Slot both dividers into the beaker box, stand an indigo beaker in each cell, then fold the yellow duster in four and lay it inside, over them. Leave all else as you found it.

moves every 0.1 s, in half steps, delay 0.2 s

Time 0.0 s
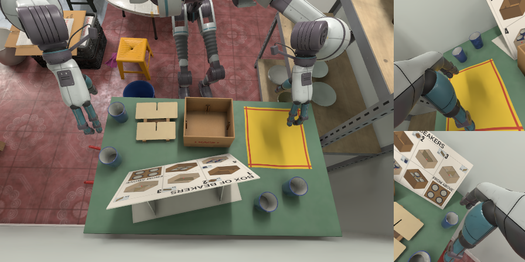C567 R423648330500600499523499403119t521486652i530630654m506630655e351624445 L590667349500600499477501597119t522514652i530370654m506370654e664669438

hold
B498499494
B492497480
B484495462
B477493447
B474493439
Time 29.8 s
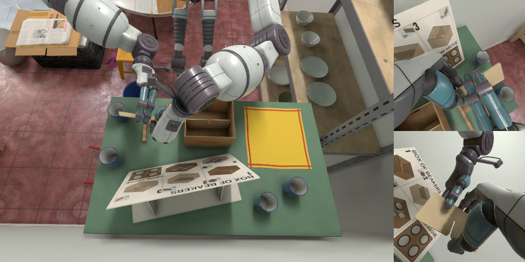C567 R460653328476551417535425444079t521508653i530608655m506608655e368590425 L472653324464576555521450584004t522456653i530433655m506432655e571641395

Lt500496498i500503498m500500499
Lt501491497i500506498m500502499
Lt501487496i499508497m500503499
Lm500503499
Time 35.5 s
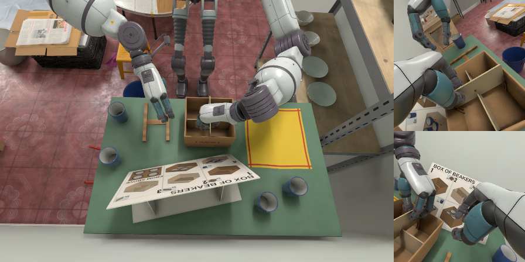C567 R481659336529591471517465408024t522535653i530580654m506580655e365582430 L518678333497600504600503496000t521454653i529435655m505435654e605660413

L500522500
L500544500
L500558500
L500554500
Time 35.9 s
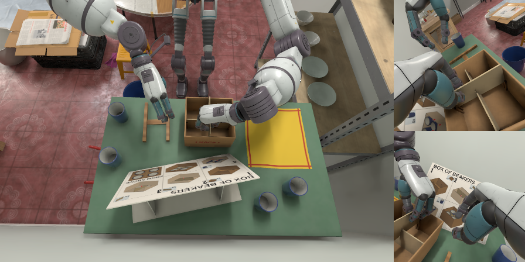C567 R481659336529591471517465408024t522536653i530580654m506580655e365582430 L518681333497600504600503496000t521454653i529435655m505435654e605661413

L500542500
L500528502
hold
L500504500
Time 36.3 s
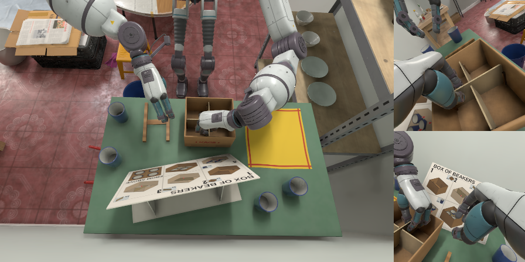C567 R481659336529591471517465408024t522536653i530580654m506580655e365582430 L518691333497600505600503496000t521454653i529435655m505435654e604665416

hold
hold
R466498515503498507500t499502500i500498500m500498500 Lt501495498i500504498m500502499
R429496531505498513500t500502500i500501500m500499500 Lt499500500i500501500m500501500
R402492543504498517500i500499500 Lt500501500i500499500m500499500
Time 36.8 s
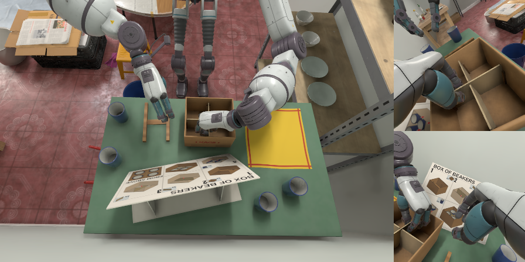C567 R481659336529591471517465408024t522536653i530580654m506580655e365582430 L518691333497600504600503496000t521454653i529435655m505435654e604666416

R393494547505496522500t500501500i500499500m500499500 L498496502i500499500
R388496548505496522500t500501500i500499500e445478588 L498464500t500501500i500499500m500498500
R388496548503498521500t500502500e444492592 L500422498i500498500m500498500
R388498552500498518500t499500500i500499500e445500598 L510392494500496500500t500504500i500495500m500495500
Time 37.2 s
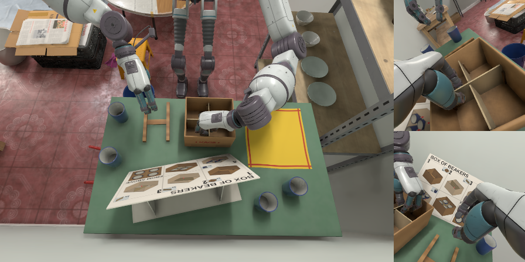C567 R462659344519594473523469408021t522538653i530579654m506579655e356576443 L518691333497600504600503496001t521456653i529434655m505434654e604666416

R387498554498500516500t500502500m500499500e445512604 L523392489500492498500t500508500i500489500m500490501
R389498555497500514500t500499500m500500499e444534612 L558426470500480498500t500506500m500491501
R391500555495500513500m500501500e441560622 L589472453500470498500
R399502549493502511500m500501500e448582619 L603502445500468498500t501500500
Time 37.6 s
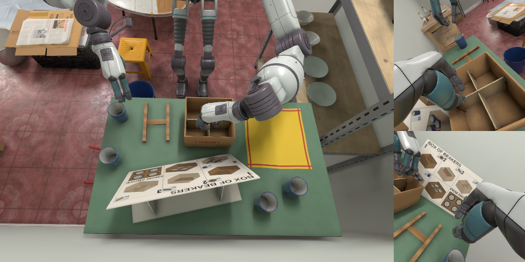C567 R439658355507596473527472408018t521539653i530578654m506578655e344577464 L520672332497600504600503499010t521459653i529429655m505429654e605658412

R408504545492504508500 L596506450500470498500m501499500
R415508540489504504500 L584506456501472496500t500499500
R424510538485504501500 L575506460501476496500
R428510535484506498500 L568504464498478498500e525484508
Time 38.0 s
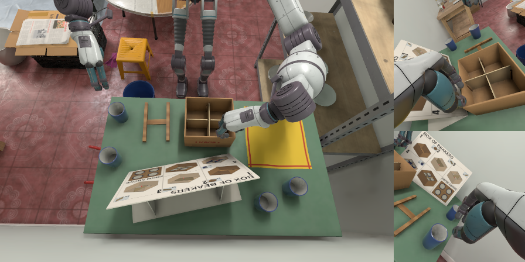C567 R418658365500595468528469409019t521538653i530578654m506578654e333593490 L539669322497600504598502520019t521462653i529422655m505423655e613654415

R433510532482508496500e508640607 L568504464498478498500
R436514528478510489500e522636610 L577504460499474496500
R437520525471514485500e538642613 L582506455501472496500
R445528514466518480500 L583506449501468496500
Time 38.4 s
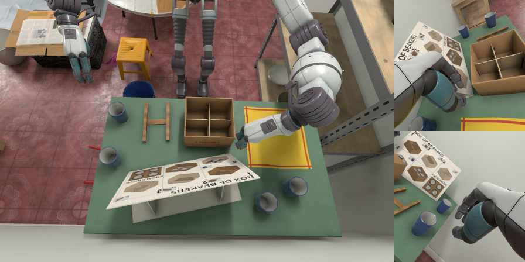C567 R402660372500590457524458413019t521538653i530578654m506578654e331624513 L554670314498600504593500537019t521462653i529422655m506423655e618651417

R470534495467522474500 L583502441499464496500
R493536476471522473500e579670520 L580504438499462496500
R515530460481520477500e580656481 L567504441499464496500
R527526453489518483500 L548504450499468496500
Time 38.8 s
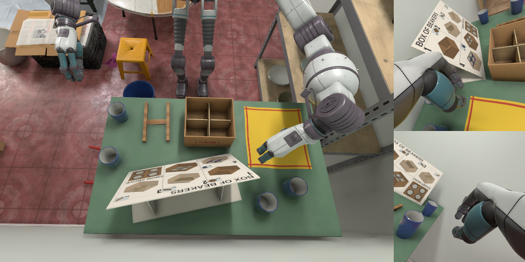C567 R392664374506578438507438422019t521538653i530578654m506578654e341654532 L571671304499600505582497557019t521462653i529422655m506423655e620647417

R532520452495516487500 L539502454499472496500
R531520454497516487500 L537502455499472496500
R537520445501516486500 L541500448497468495500
R545522430509516488500 L543500436497460495500
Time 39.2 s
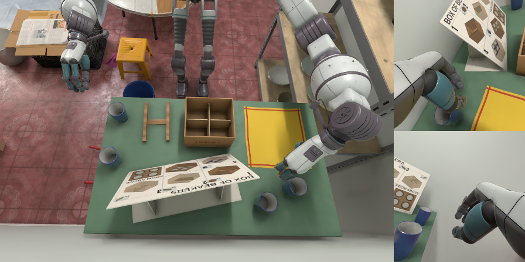C567 R396669364507571430488431429019t521538653i530578654m506578654e356682525 L583671293500600506567495574019t521462653i529422655m506423655e619643414

R549522419514518491500 L543502428499456496500
R550520415520516494500 L544508426499456494500
R550518417526516496500 L541514427499456494500
R548514417530516496500e562516354 L531528446497466493500
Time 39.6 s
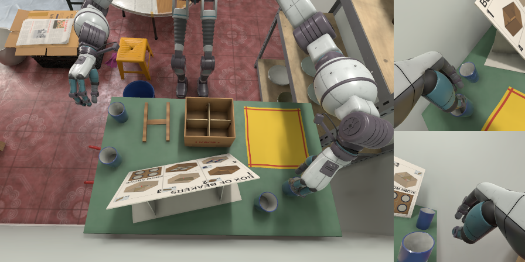C567 R405674351505574433473436428019t521538653i530578654m506578654e370698505 L592671280500600507544494590019t521462653i529422655m506423655e613637409

R551514413533514497500e572506348 L514550473497482495500
R552514409537512500500 L506562491
R550512409540512503500 L503542497
R546512408542514504500
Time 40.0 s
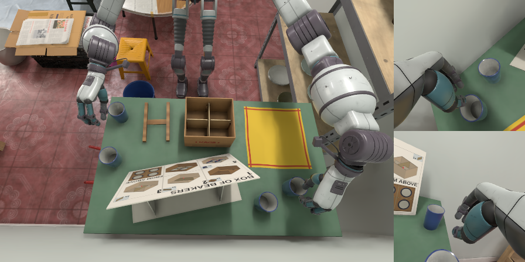C567 R415678333502586449463453420019t521538653i530578654m506578654e383701475 L599677270501600508522492597019t521462653i529422655m506423655e603632402

R540510413542512504500
R537510420538510505500
R525506444528506504500
R512502474
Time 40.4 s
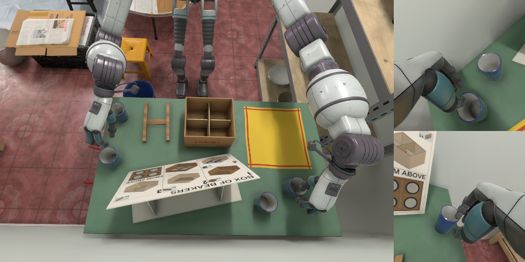C567 R425681315497597477456478413019t521538653i530578654m506578654e398693443 L599683269501600507521493597019t521462653i529422655m506423655e603634403

R501500496502502500500
hold
hold
hold
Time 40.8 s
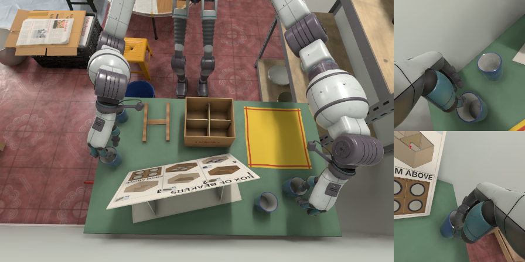C567 R428682308494599490454488412019t521538653i530578654m506578654e405687432 L599683269502600507521493597019t521462653i529422655m506423655e603634403

hold
R500502498 L500502498
hold
hold
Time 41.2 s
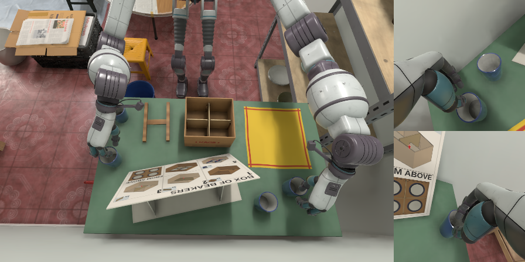C567 R428682308494599489453488412019t521538653i530578654m506578654e405687432 L599683269502600507522493597019t521462653i529422655m506423655e603634403

hold
hold
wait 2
Le490516500
Le480524497
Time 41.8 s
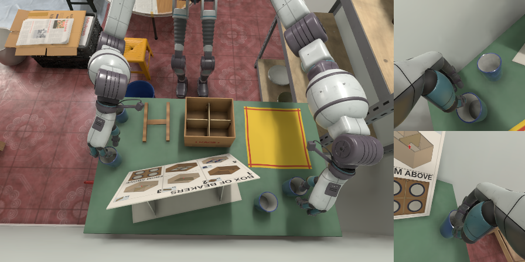C567 R428682308494599489453488412019t521538653i530578654m506578654e405687432 L599683269502600507522493597019t521462653i529422655m506423655e602634403

Le476524497
Le476516497
Le474516496
Le475516494
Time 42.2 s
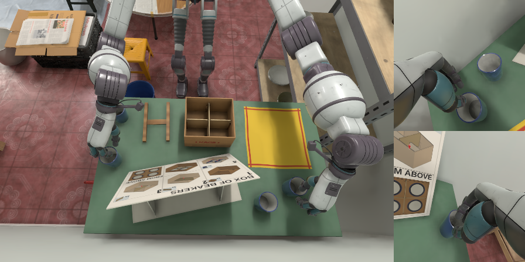C567 R428682308494599489453488412019t521538653i530578654m506578654e405687432 L599683269501600507522493597019t521462653i529422655m506423655e599638402

Le475514494
Le475512494
L498498500e473510494
Le471510493
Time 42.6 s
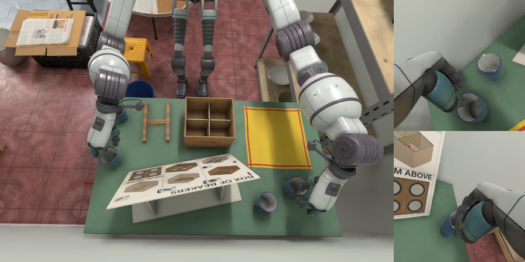C567 R428682308494599489453488412019t521538653i530578654m506578654e405687432 L599683269501600507522493597019t521462653i529422655m506423655e595641401

Le473506494
hold
hold
hold
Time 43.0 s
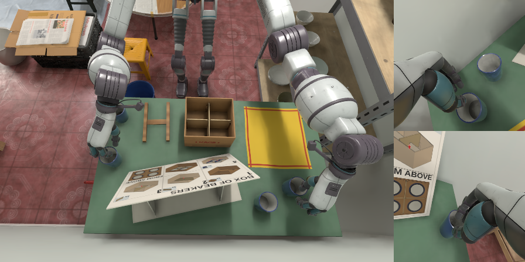C567 R428682308494599489453488412019t521538653i530578654m506578654e405687432 L599683269501600507522493597019t521462653i529422655m506423655e589643400

L500514500t500497500i500504500m500504500
L496528501t500495500i500505500m500505500
L493538503500498498500i500506500m500505500
L496534501t500496500i500506500m500505500
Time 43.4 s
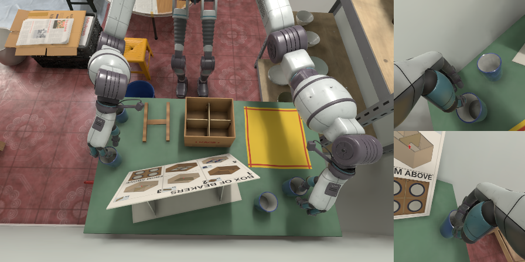C567 R428682308494599489453488412019t521538653i530578654m506578654e405687432 L599684269501600507522493597018t521461653i529423655m506423655e588643400

L498522502t500496500i500506500m500505500
Lt500496500i500506500m500505500
Lt500496500i500506500m500505500
Lt500496500m500504500
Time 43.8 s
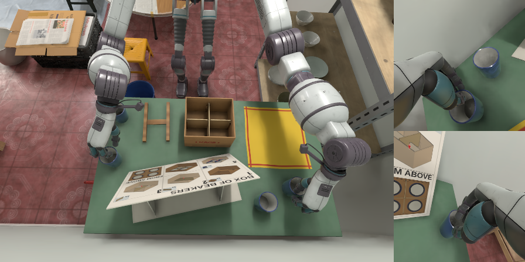C567 R428682308494599489453488412019t521538653i530578654m506578654e405687432 L598690269502600507521493598005t521456653i529430655m506430655e588647401

Lt500498500i500502499
Lt501490497i500508497m500503498
Lt502479492i500515494m500506496
L500494500t504471487i499520491m500509494
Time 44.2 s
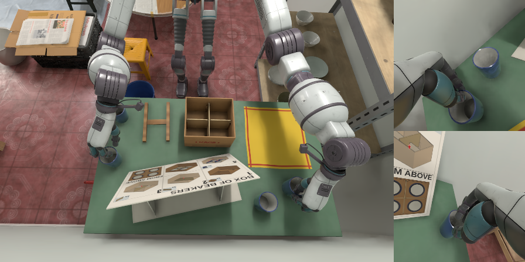C567 R428682308494599489453488412019t521538653i530578654m506578654e405687432 L598690269502600507521493598000t521453654i529434655m506434655e588647401

L500460500t504473488
L498420500t504473488i499521491m501509496
L496390501m501507497
L490382508500502500500
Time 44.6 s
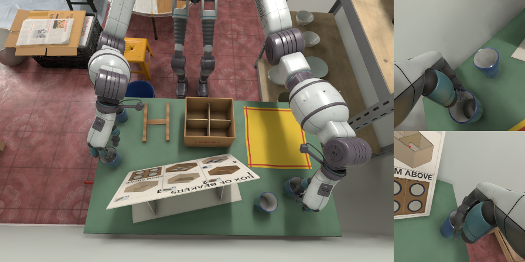C567 R428682308494599489453488412019t521538653i530578654m506578654e405687432 L598688269502600507521493598000t520451653i526435655m505436653e588646401

L475388527500508500500
L456408549500514502500
L434446571499520504500
L423474585499524504500
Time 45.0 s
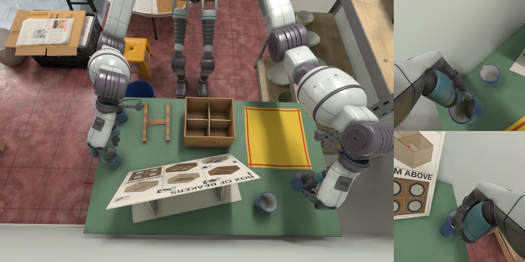C567 R428682308494599489453488412019t521538653i530578654m506578654e405687432 L596664271502600506523494597000t522451653i533437655m506436654e589642399

L417496592501528504500
L415500593501528504500
L415502593501526504500
L415502593501526504500
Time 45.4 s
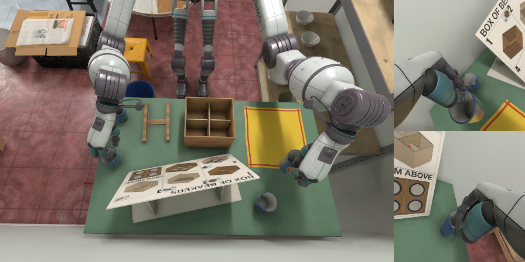C567 R428682308495599489453488412019t521538653i530578654m506578654e405687432 L581657288502600502538497592000t522451653i533437655m506436654e589659406

L415502593501528504500
L415502593501528504500
L415502591499526504500
L415502591499526504500e523536534
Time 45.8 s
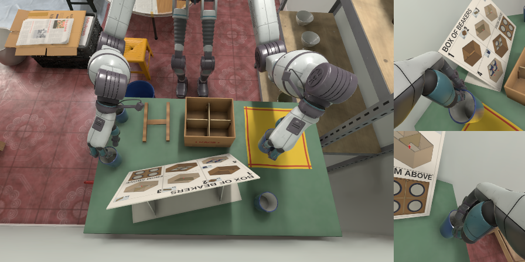C567 R428682308495599489453488412019t521538653i530578654m506578654e405687432 L563657307500600500555500583000t522451653i533437655m506436654e585674414

L415502593501528504500e572514537
L419502594501528504500e590498535
L419502594501528506500e555506529
L419502592501526506500t503471487i495520490e537506525
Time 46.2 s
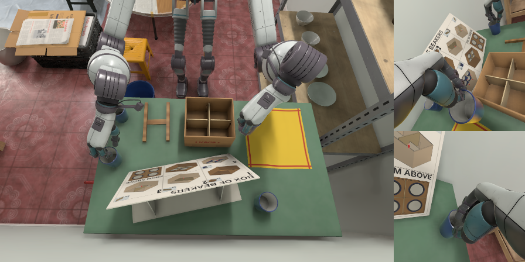C567 R428682308495599489453488412019t521538653i530578654m506578654e405687432 L546657326499600497570503572000t522451653i533437655m506436654e590681421

L424502581501524506500e520508519
L440502564501520504500
L465504537
L487500513
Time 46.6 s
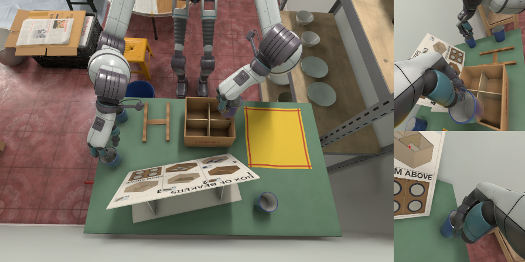C567 R428682308495599489453488412019t521538653i530578654m506578654e405687432 L530657345497600495581505558000t522451653i532437655m506436654e600682426

hold
hold
hold
hold
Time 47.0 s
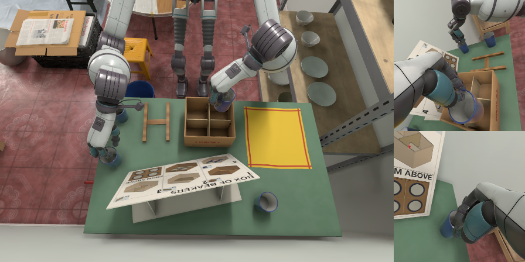C567 R428682308494599489453488412019t521538653i530578654m506578654e405687432 L525657350495600496584506554000t522451653i531436655m506436654e599684427

hold
hold
L500498502
hold
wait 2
